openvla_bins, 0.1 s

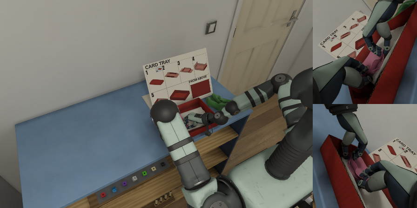R 168 119 1123, -32 60 73, -77 -61 17, 7, tips 13 30 104, 18 50 105, 4 50 105, -11 50 102. L 93 144 1101, 7 45 89, 5 89 -46, 7, tips 13 -31 104, 18 -50 105, 3 -50 105, -11 -50 102. Base. Camera 911, 0 -71 -71

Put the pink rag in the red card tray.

129 129 128 126 129 127 46 128 132 128 128 125 128 128 125 128 128 125 128 128 129 127 125 129 127 48 128 125 128 128 130 128 128 130 128 128 130 128 128 128 128
